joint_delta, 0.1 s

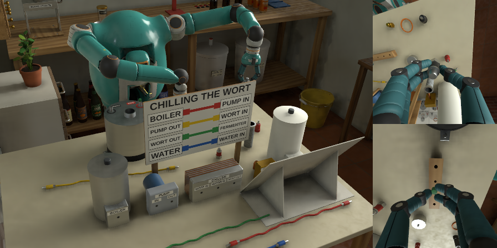R joints 96 14 -87 80 -90 76 80, 399 107 874, 0 0 -100, -100 -9 0, 4, tips 0 -14 145, 12 8 147, -12 5 146. L joints 57 99 -46 101 -75 85 94, 401 455 1020, 5 -8 -100, 26 96 -7, 11, tips 0 15 145, 12 -15 146, -12 -12 146. Torso joints 485. Base. Camera 1815 -509 1877, -76 35 -55, 40 91 2

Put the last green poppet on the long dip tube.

R535550534551542542504496t500502499i500496498m500500500 L501499500500499501501489t500488495i500512495m500506498 B500500500
